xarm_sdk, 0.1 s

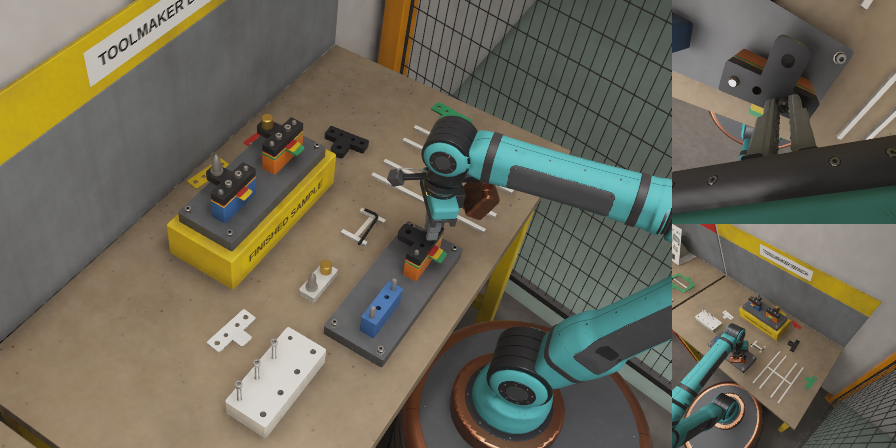R 326 8 109, 0 0 -100, 51 -86 0, 12. Camera 147 1043 1292, 22 -62 -76, -91 -41 7
arm.set_servo_cartesian([325.6, 7.8, 109.3, 179.9, 0.3, 30.9])
arm.set_gripper_position(92)

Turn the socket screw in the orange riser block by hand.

arm.set_servo_cartesian([325.8, 7.7, 109.8, 179.7, 0.2, 30.0])
arm.set_gripper_position(62)
